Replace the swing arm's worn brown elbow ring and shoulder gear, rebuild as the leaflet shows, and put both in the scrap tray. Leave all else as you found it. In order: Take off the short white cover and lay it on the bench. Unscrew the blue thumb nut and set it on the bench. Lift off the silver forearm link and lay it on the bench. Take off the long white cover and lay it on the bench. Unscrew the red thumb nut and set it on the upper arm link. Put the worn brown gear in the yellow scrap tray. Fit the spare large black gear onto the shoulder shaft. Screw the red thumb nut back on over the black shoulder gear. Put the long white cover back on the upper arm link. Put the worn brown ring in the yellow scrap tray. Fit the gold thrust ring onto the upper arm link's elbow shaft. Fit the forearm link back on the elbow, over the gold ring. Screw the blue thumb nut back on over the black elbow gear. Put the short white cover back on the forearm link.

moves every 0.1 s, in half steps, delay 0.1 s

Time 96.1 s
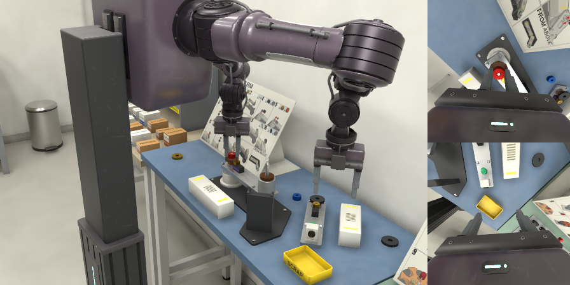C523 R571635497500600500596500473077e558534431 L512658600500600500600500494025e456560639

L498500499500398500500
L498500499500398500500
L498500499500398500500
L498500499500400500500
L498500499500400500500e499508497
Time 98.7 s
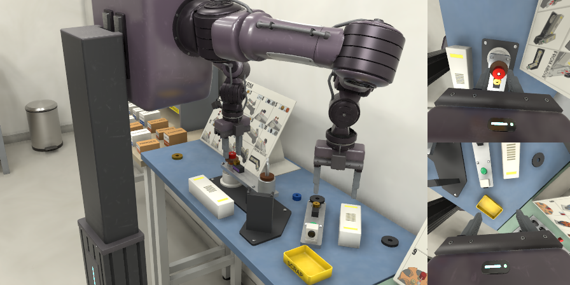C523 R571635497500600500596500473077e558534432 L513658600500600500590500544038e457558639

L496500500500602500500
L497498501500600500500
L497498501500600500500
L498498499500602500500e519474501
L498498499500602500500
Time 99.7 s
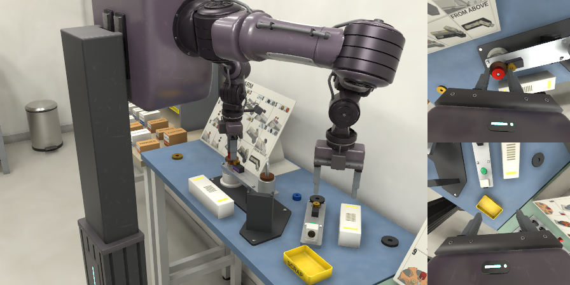C523 R571635497500600500596500473077e558534432 L512658600500600501506501400038e466547640

L498500499500600500500
L498500499500600500500e507492498
L497498501500602500500e503498499
L496498500499602502500e503500499
L497498501499602502500e502496501
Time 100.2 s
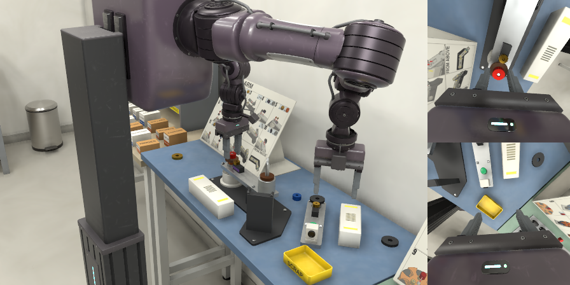C523 R571635497500600500596500473077e558534432 L513658600500600501420501440038e469542639

L497500501498600499500e500498500
L498500499500600500500
L496500499500594500500
L498498499500558500500
L497498501500520500500
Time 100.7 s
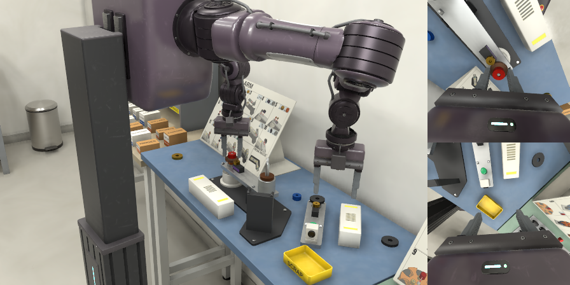C523 R571635497500600500596500473077e558534432 L513658600500600501404500528038e471538638

hold
L497498501500498500462
hold
hold
hold
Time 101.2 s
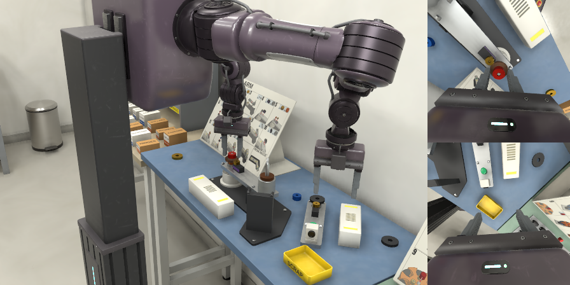C523 R571635497500600500596500473077e558534432 L513658600500600500404500529030e472538638

hold
hold
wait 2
L498500499500458500500
L498500499501414498500
L498500499501398498500
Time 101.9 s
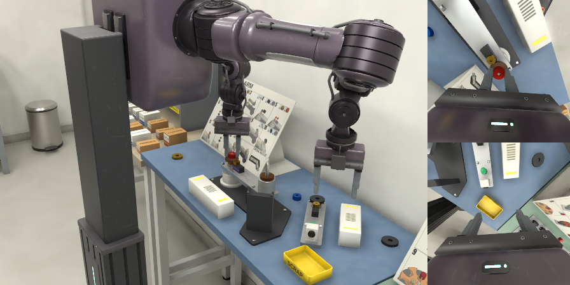C523 R571635497500600500596500473077e558534432 L512658600500600501400500507025e471539638

L498500499501398498500
L498500499501398498500
L498500499501398498500
L498500499501398498500
L498500499501398498500
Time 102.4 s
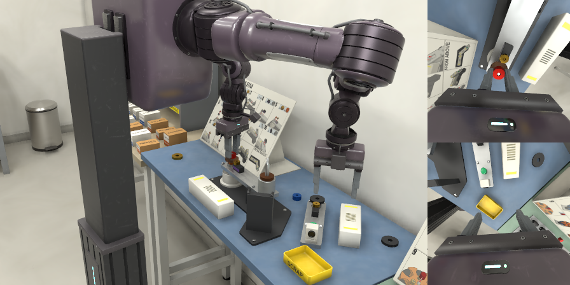C523 R571635497500600500596500473077e558534432 L512657600500600500439500421025e465547640

L498500499501398498500
L498500499501398498500
L498500499501398498500e490518498
L498500499501400498500
L498500499503400499500
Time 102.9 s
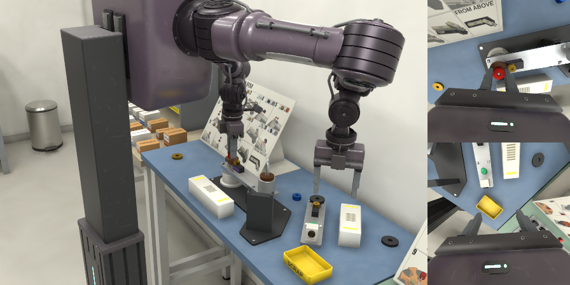C523 R571635497500600500596500473077e558534432 L512657600500600500532500405025e460553640

L498500499503398499500
L498500499500398500500
L498500499500398500500
L498500499500398500500
L498500499500400500500e495514496
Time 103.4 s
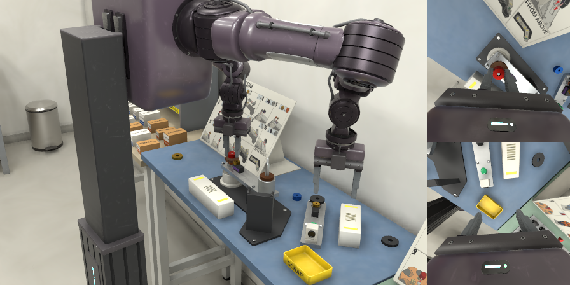C523 R571635497500600500596500473077e558534432 L512657600500600500597500474025e457559639

L498500499500400500500
L498500499500398500500
L498500499500398500500
L498500499500398500500
L498500499500398500500e496514494
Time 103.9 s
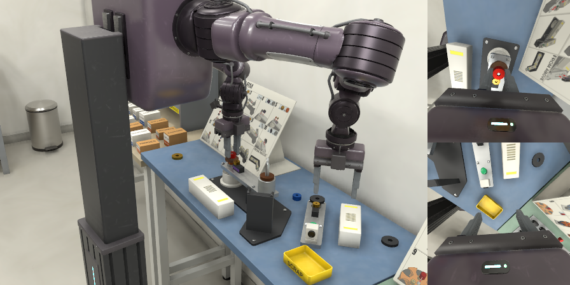C523 R571635497500600500596500473077e558534432 L512657600500600500575500566025e454564638

L496500499500398500500e504498500
L496500499500400500500
L496500499500400500500e501504498
L496500499500398500500e506496500
L496500499500406500513
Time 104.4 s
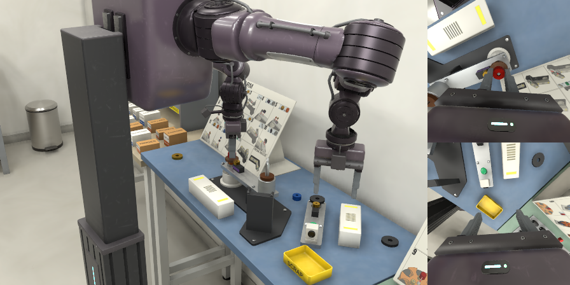C523 R571635497500600500596500473077e559534432 L513657600500600500487500599025e453566638

L496500499500442500500
hold
hold
hold
hold
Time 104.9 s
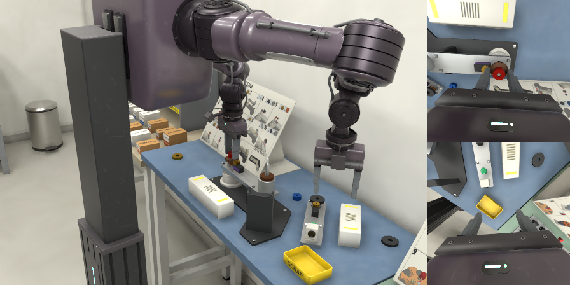C523 R571635497500600500596500473077e558534432 L512657600500600500453500588038e452566637

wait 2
L497498501500542500500
L498498499500586500500e515482506
L498500499500600500500
L500498500500602500500
L497498501500602500500
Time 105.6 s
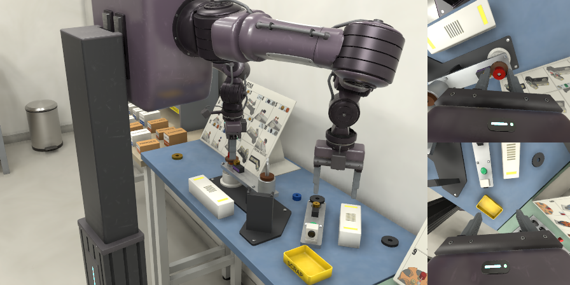C523 R571635497500600500596500473077e558534432 L512657600500600500513500599038e455563638

L496500500500602500500e513478505
L496500500500602500500
L498498499500600500500
L498498499500600500500
L497498501500602500500e514478503
